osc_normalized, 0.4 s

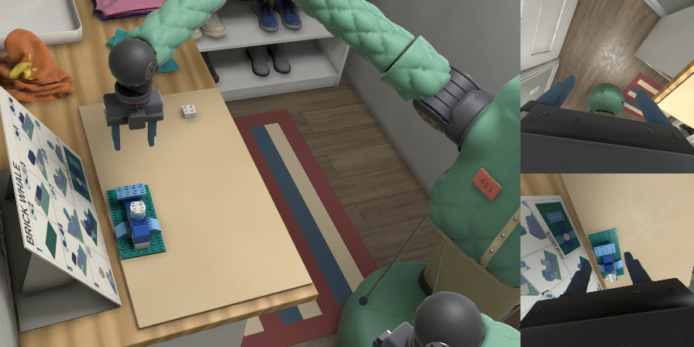R 734 -564 189, 0 0 -100, -92 39 0, 60. L 719 151 241, 0 0 -100, 0 -100 0, 110. Camera 1238 229 1134, -52 -45 -73, -75 64 14

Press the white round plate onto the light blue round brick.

done
